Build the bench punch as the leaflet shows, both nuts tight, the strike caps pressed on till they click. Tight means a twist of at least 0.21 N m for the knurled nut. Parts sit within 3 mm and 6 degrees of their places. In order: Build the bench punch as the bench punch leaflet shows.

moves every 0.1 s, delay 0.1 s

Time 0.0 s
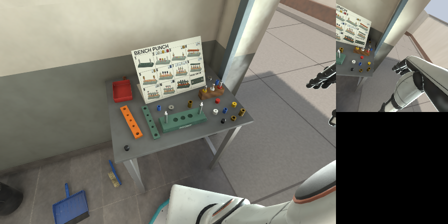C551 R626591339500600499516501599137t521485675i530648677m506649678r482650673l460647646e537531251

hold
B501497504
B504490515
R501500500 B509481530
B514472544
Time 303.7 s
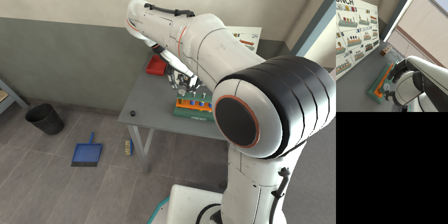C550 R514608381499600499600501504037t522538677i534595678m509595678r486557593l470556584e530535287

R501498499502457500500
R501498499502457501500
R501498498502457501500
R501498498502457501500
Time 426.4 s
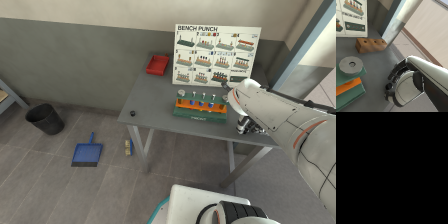C549 R585641351499600500593501536037t521537676i534595678m509595678r486557594l470555585e541532244

R500501500
hold
hold
hold
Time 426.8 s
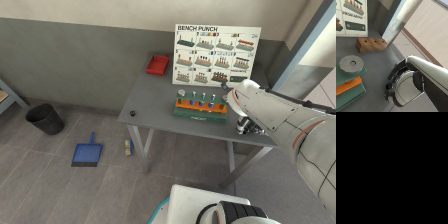C549 R585641351499600500593501536037t521537676i534595678m509595678r486557594l470555585e542532245

Rt500504500i500497500m500495500
hold
Rt500504500i500497500m500495500
Rt500504500i500497500m500495500
Ri500497500m500495500
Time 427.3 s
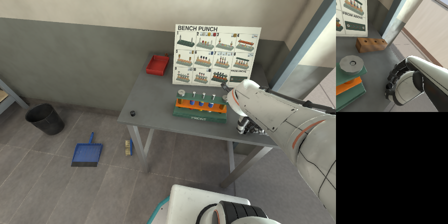C549 R585641351499600500593501536028t522541676i534592678m509590678r486557594l470555585e542532245

Rt500503500i500497500m500495500
Rt500503500i500496500m500495500
Rt500504500m500495500
Ri500496500m500495500
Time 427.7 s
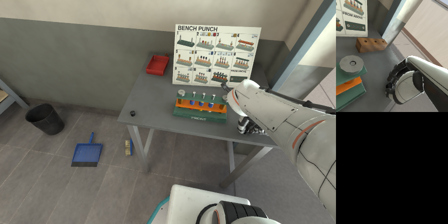C549 R585641351499600500593501536019t522545676i534588678m509584678r486557594l470555585e542532245

Rt499499500i500496500m500500499
Rm500500499
Ri500496500
Ri500496500
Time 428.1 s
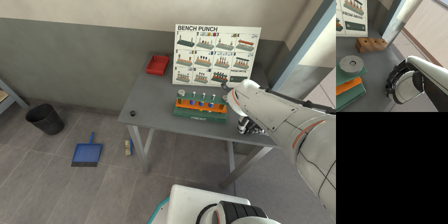C549 R585641351499600500593501536017t521545677i534583678m509583678r486557594l470555585e542532245

Ri500496500
Ri500498500
Rt501505499m500499499r500500499l500500499
Rt501507498i499499499m500498499r500500496l500500497
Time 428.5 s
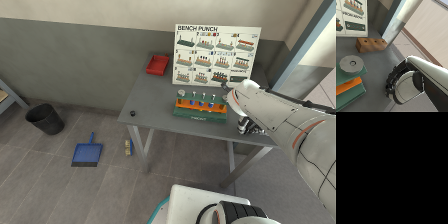C549 R585641351499600500593501536016t521544677i534580678m509583678r486557594l470555585e542532245

Rl501500496
Rt501506499i499497499m500497500r500500496l501501496
Rt500506499i499496499m500497499r499500496l501501496
Rt500507499i499495499m500496499r499500496
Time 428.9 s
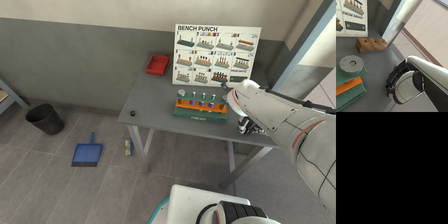C549 R585641350499600500593501536014t521546676i533581678m509582678r486557588l470556580e542532245

Rr500501496l500501497
Rt501508498r500501496l500501497
R501494499r500501496l500501497
R501485499
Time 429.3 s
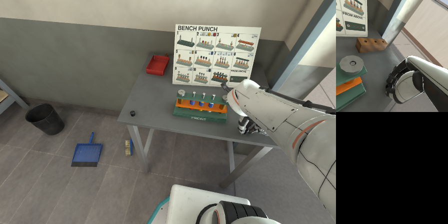C549 R585641350499600500593501536013t521547676i533580678m509582678r486558584l470557576e542532245

R500474500m500496498r499501497l500501497
R500464500
R498459501
R494459504t500510497i499495498m500495498r500502499l500501499
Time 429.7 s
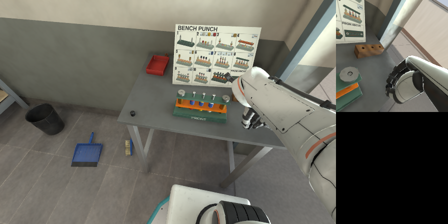C549 R584626350499600500593500535013t521547676i533581678m509581677r486558580l469559573e541534237

R489460507t500511497i499494498
R486461510t501512497r500502499
R483464513499499501500r500502499
R478470516499498501500m500494498
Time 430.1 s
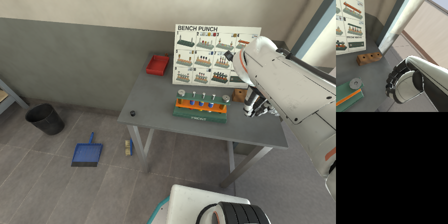C549 R579610354500600500593500536013t521547676i534580678m509582678r486560579l469560572e543534237

R473479520500496501500t501511497
R469488523500494500500
R466494524500494500500
R465497524500494501500
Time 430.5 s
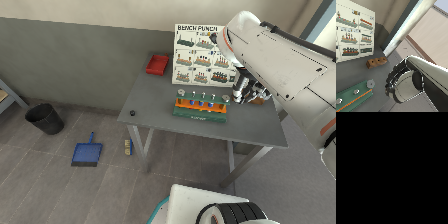C549 R567603362500600500591500541013t521547676i534580678m509582678r486561579l469560572e545533242

R466497524500493501500
R466497524500493501500
R470500521501494501500
R478508515501496502500
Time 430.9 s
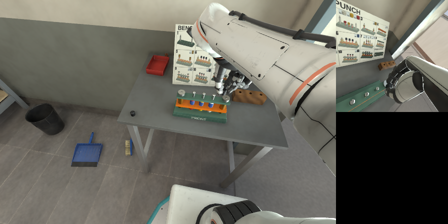C549 R552602372501600499587500550013t521547676i534580678m509581678r486561579l469560572e546531251

R488512509501497502500
R496512504
R500508500
Rt501509498i499495498
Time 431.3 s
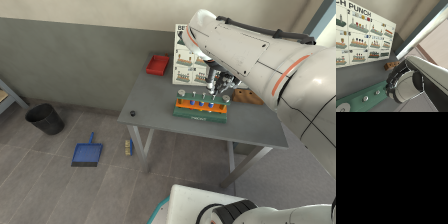C549 R548607376499600500585500553013t521547676i534580678m509581678r486561579l469560572e545531256

Rt501508498i499496498m499495497
Rt501507498
Rm499496498
Rt500508498
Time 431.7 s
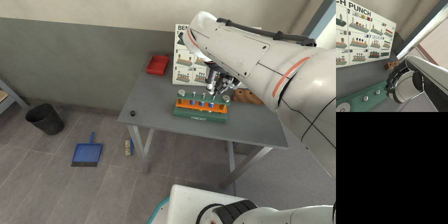C549 R548607376499600500585501553013t521547677i534580677m509581677r486561579l469560572e546531256

hold
hold
R500501501499500499500
R500502501498500499500
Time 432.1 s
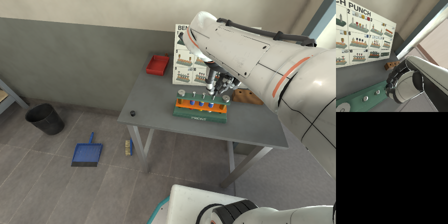C549 R548607376500600500585500553013t521547676i534580677m508581677r486561579l469560572e545531256

R500503501498500499500
R501502500
R501501499
R501502499
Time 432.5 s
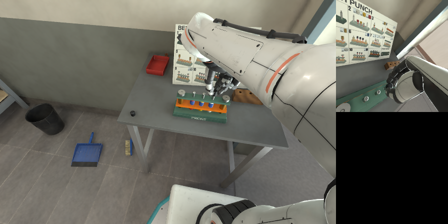C549 R548609376501600498585500552013t521547677i534580677m508581677r486561579l469560572e545531258

hold
R500502500
R500503499
R501503499
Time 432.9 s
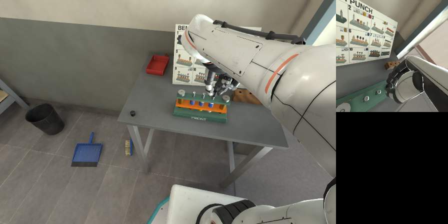C549 R548610376501600498585500553013t521547676i534580677m508581677r486561579l469560572e545531258

hold
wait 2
Rt501514496i499494498m500493497r499500501l501499501
Rt502523493i498490497m500489495
Rt502525491i498489496m500488494
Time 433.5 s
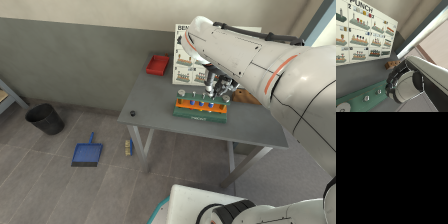C549 R548610376501600498585500553012t521547676i534580677m508581677r486561580l469559573e545531258

Ri498488496
Rm499487494r500500499l500501499
Rt501524492
R500501500
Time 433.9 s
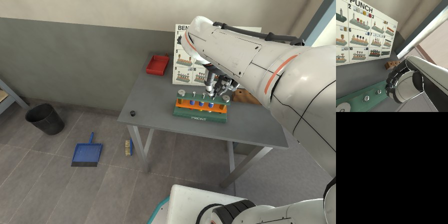C549 R548610376501600498585500553011t521549676i534580678m509581677r485561580l469559573e545531258

R500502500
R501502499
R501501499
hold
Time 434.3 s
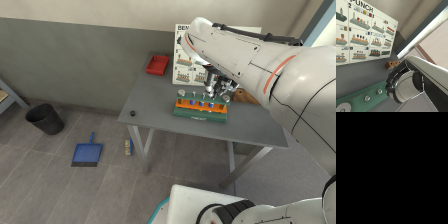C549 R548611376501600498585500553011t521548676i534579678m508581677r485561579l468560572e545531258

hold
hold
R500501499
R500502499
R500503500t503526491i497488495
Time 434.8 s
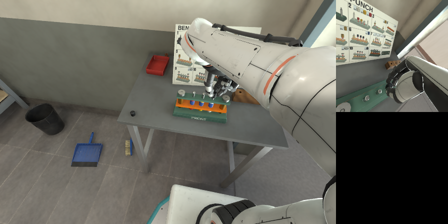C549 R548611376501600498585500553011t521548676i534579678m508581677r485561579l468560572e545530258

R501504500t503529490i496486495m499485493
Rt504533488i496484494m499483492
Rt504535486m499483491
Ri496483493
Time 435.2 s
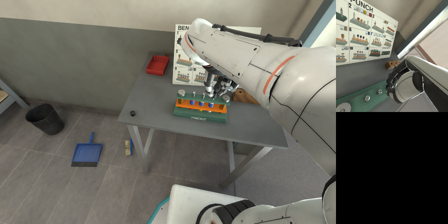C549 R548612376501600498585500553010t521549676i534579678m508580677r485561579l468560572e545531258

hold
hold
R500504498501500499500
R499504497502500498500
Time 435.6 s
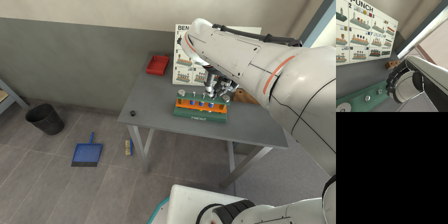C549 R548612376501600499585499553010t521549676i533579678m507580677r485561579l468560572e545531258

R499505497
R500506498
hold
hold
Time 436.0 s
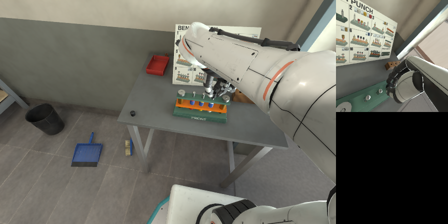C549 R547612376502600501585497553010t521549676i533579678m507580677r485561579l468560572e545531257

hold
R501506499
R501507499
hold
R501508498
hold
Rt503534487m501484492
hold
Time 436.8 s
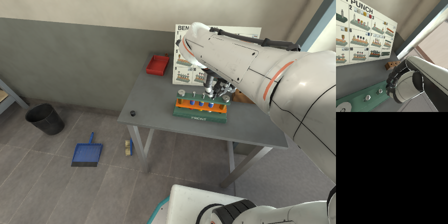C549 R547612376502600501585497553010t521549676i533579678m507580676r485561579l468560572e545531257

hold
R500509499
R500510499
Rt504535486m498484493
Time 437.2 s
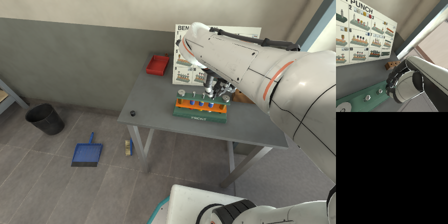C549 R547612376502600501585497553010t521549676i533579678m509581677r485561579l468560572e545531257

R501511498
hold
hold
R501511498499501500500
hold
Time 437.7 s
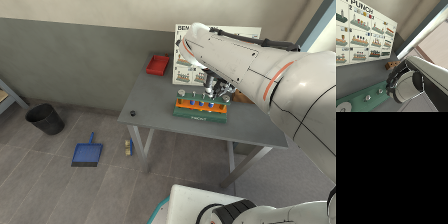C549 R547612376502600501585497553010t521549676i533579678m508580677r485561579l468560572e545531257

hold
R501508499
R500506499
R500504498
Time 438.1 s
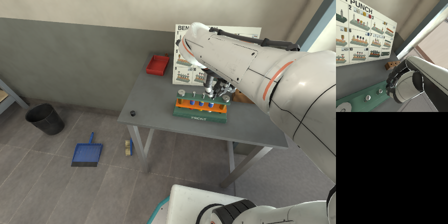C549 R547612376502600501585497552010t520549676i533580678m508581677r485561579l468560572e545531257

R501502498
R501500499
R501499499
hold
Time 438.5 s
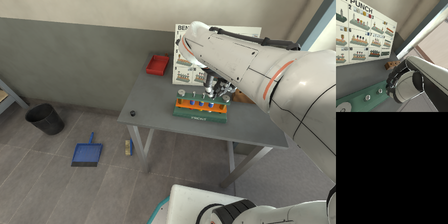C549 R547612376503600500585498552010t521549676i533580678m508581677r485561579l468560572e545531257

R501498499t504528490i497486495m500486494r500501499
Rt503524492i498488496m500488495
Ri498488495
Rt503526491i497486495m500487494
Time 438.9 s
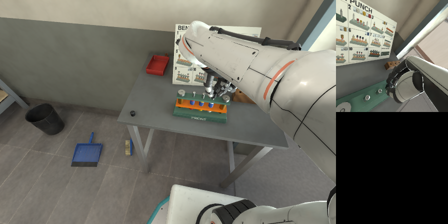C549 R547611376503600500585498552010t521549676i534580678m508581678r486561579l468560572e545531257

Rt503524491i497487495m500488494
Rt503528489i497486494m500487493
Rt503526491i497487495m500487494
Rt503532488i496484494m499485493
R500498499t504535486i496483493m499483492
